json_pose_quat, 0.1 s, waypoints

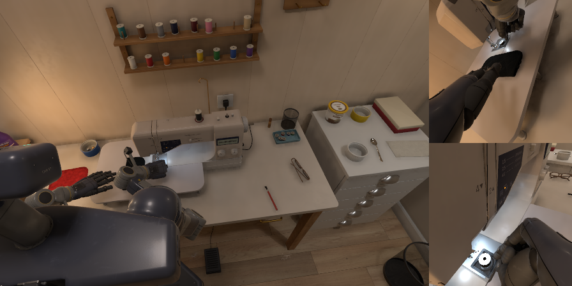R 489 -125 832, 57 10 -82, 19 -98 1, 0, tips 21 44 80, 16 52 126, 6 44 74, -10 40 66, -22 38 60. L 363 123 843, 15 -7 -99, -70 70 -15, 29, tips 56 -104 74, 27 -144 97, 4 -153 101, -18 -145 98, -40 -123 85. Base. Camera -172 -343 1749, 64 -5 -77, -12 -99 -4
{"right": {"position": [0.489, -0.125, 0.832], "rotation": [0.024, -0.949, -0.091, -0.301], "gripper": 0.000, "thumb": [0.021, 0.044, 0.080], "index": [0.016, 0.052, 0.126], "middle": [0.006, 0.044, 0.074], "ring": [-0.010, 0.040, 0.066], "little": [-0.022, 0.038, 0.060]}, "left": {"position": [0.363, 0.123, 0.843], "rotation": [0.054, -0.385, 0.919, -0.061], "gripper": 0.029, "thumb": [0.056, -0.104, 0.074], "index": [0.027, -0.144, 0.097], "middle": [0.004, -0.153, 0.101], "ring": [-0.018, -0.145, 0.098], "little": [-0.040, -0.123, 0.085]}, "base": [0.000, 0.000, 0.000]}

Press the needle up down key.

{"right": {"position": [0.490, -0.122, 0.829], "rotation": [0.029, -0.949, -0.095, -0.299], "index": [0.018, 0.041, 0.122], "ring": [-0.010, 0.040, 0.067]}, "left": {"position": [0.364, 0.123, 0.842], "rotation": [0.054, -0.389, 0.918, -0.059], "thumb": [0.056, -0.104, 0.075], "index": [0.027, -0.143, 0.098], "little": [-0.040, -0.122, 0.086]}}
